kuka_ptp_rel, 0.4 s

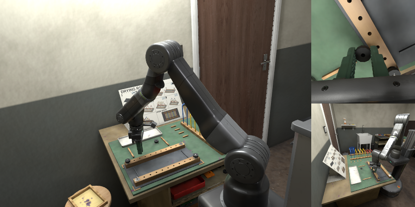R joints -30 48 82 0 50 -33, 548 213 70, 0 0 -100, -89 45 0, 23. Torso joints 459. Base. Camera -362 469 690, 86 -35 -37, -41 -91 -10

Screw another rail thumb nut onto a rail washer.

PTP_REL {A1 -5.09, A2 -3.77, A3 6.20, A4 -0.26, A5 -2.66, A6 -39.48}
GRIP(0.3)
